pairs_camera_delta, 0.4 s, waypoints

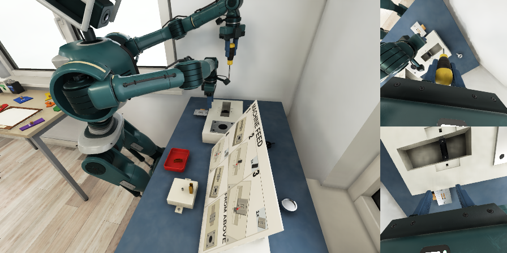R 111 -130 940, 7 79 61, -24 61 -75, 58. L 199 -359 850, 7 78 62, 90 -32 30, 29. Base. Camera 577, -7 -78 -62

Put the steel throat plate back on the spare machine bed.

R: position x=-48 y=+8 z=+40 rotation rx=+0.0 ry=-0.6 rz=+0.0 grip=+11 | L: position x=+0 y=+0 z=+0 grip=-29 | base forward=+0 left=+0 turn_left=+0.0
